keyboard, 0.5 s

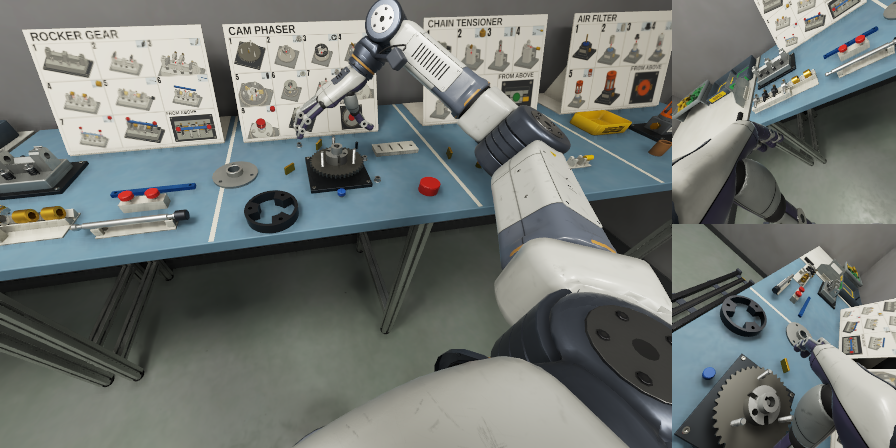R -1 283 559, 0 100 1, -97 0 -23, 96, tips 15 -36 107, 21 129 108, 4 129 110, -13 129 106, -30 122 87. L -522 220 17, 0 100 0, 51 0 -86, 96, tips 15 12 123, 21 -106 124, 4 -106 125, -13 -107 122, -28 -104 102. Base. Head -31 46. Camera 384, 0 72 70, 100 0 0

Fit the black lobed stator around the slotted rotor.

R> a51 r11 s65 e5 j1 thumb 0 1 1 index 0 -2 1 middle 0 -1 -1
